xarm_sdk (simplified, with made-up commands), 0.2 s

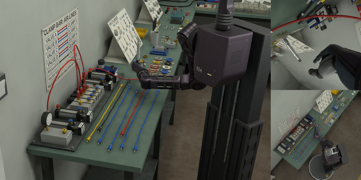R 29 -589 148, -78 -55 31, 56 -83 -8, 10, tips 13 24 105, 13 56 105, 5 36 62, -8 34 56, -18 33 50. Base. Camera 1131 990 924, -50 -74 -45, -84 55 3
arm.set_servo_cartesian([28.5, -588.9, 147.9, -13.7, 71.3, -159.1])
arm.set_gripper_position(101)
arm.move_thumb(12.7, 23.7, 104.6)
arm.move_index(13.2, 55.5, 105.3)
arm.move_middle(5.1, 36.3, 62.4)
arm.move_ring(-8.0, 34.1, 55.6)
arm.move_little(-18.0, 32.7, 50.0)
base.move(0.0, 0.0, 0.0)

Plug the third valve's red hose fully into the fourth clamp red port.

arm.set_servo_cartesian([18.5, -608.7, 126.4, 9.1, 86.3, -141.0])
arm.move_thumb(12.7, 23.8, 104.6)
arm.move_index(12.7, 55.9, 105.6)
arm.move_middle(5.1, 36.4, 62.7)
arm.move_ring(-8.0, 34.1, 55.8)
arm.move_little(-17.6, 32.9, 49.2)
